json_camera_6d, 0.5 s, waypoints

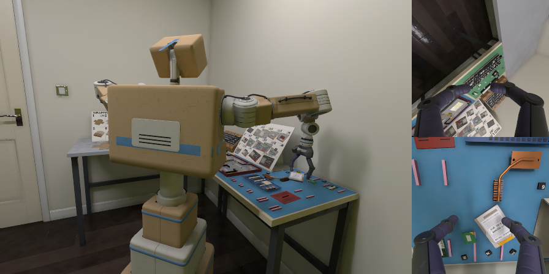R 485 185 975, -11 97 20, -39 -23 89, 82, tips 0 -50 146, 0 49 147. L -278 -72 1318, 33 66 67, -2 -71 71, 32, tips 0 25 130, 0 -24 130. Base. Camera 400, 4 -98 -19
{"right": {"position": [0.485, 0.185, 0.975], "rotation": [-0.916, -0.022, -0.401, -0.386, -0.229, 0.894], "gripper": 0.082, "thumb": [0.000, -0.050, 0.146], "index": [0.000, 0.049, 0.147]}, "left": {"position": [-0.278, -0.072, 1.318], "rotation": [-0.944, 0.249, 0.215, -0.025, -0.705, 0.709], "gripper": 0.032, "thumb": [0.000, 0.025, 0.130], "index": [0.000, -0.024, 0.130]}, "base": [0.000, 0.000, 0.000]}

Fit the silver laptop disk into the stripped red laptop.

{"right": {"position": [0.500, 0.179, 1.031], "rotation": [-0.498, 0.046, -0.866, -0.863, -0.125, 0.490], "gripper": 0.083, "thumb": [0.000, -0.050, 0.146], "index": [0.000, 0.049, 0.147]}, "left": {"position": [-0.278, -0.071, 1.319], "rotation": [-0.944, 0.250, 0.215, -0.025, -0.705, 0.709], "gripper": 0.032, "thumb": [0.000, 0.025, 0.130], "index": [0.000, -0.024, 0.131]}, "base": [0.000, 0.000, 0.000]}
